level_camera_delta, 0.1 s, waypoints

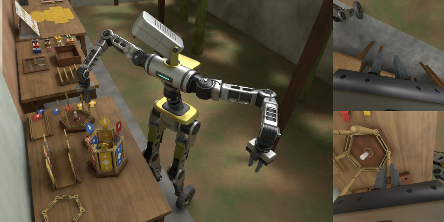R -462 1052 1364, 0 100 0, 91 0 41, 11. L 431 891 732, 0 100 0, 59 0 -81, 27. Base. Camera 1233, 3 63 77, 100 -5 0

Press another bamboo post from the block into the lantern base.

R500507501500499500489 L500500500499500501500 B500500500
